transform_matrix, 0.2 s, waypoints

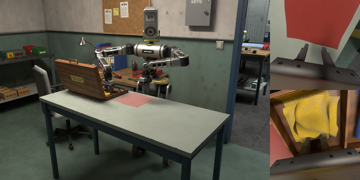R 419 -228 23, 0 1 -100, -16 -99 -1, 31. L 422 136 94, 0 0 -100, -99 16 0, 44. Base. Camera 2037 950 680, -83 -47 -30, -49 87 -1
right matrix: 0.988 -0.156 0.003 0.419 -0.156 -0.988 0.007 -0.228 0.002 -0.008 -1.000 0.023; gripper: 0.031
left matrix: -0.161 -0.987 0.004 0.422 -0.987 0.161 -0.001 0.136 0.001 -0.004 -1.000 0.094; gripper: 0.044
base: 0.000 0.000 0.000

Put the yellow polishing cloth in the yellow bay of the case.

right matrix: 0.988 -0.155 0.003 0.419 -0.155 -0.988 0.002 -0.230 0.003 -0.002 -1.000 0.021; gripper: 0.034
left matrix: -0.161 -0.987 0.004 0.422 -0.987 0.161 -0.001 0.136 0.000 -0.004 -1.000 0.094; gripper: 0.054
